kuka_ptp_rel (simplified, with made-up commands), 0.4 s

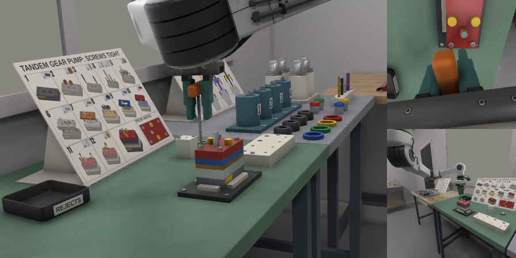R joints -26 72 84 109 -74 -101 -159, 689 -202 998, 0 0 -100, -98 20 0, 21. Torso joints 483. Base. Camera 612 724 1169, 10 -97 -21, -99 -8 -6

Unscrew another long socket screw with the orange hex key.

PTP_REL {A1 0.17, A2 3.83, A3 2.00, A4 -0.44, A5 -3.34, A6 2.95, A7 37.31}
GRIP(0.1)
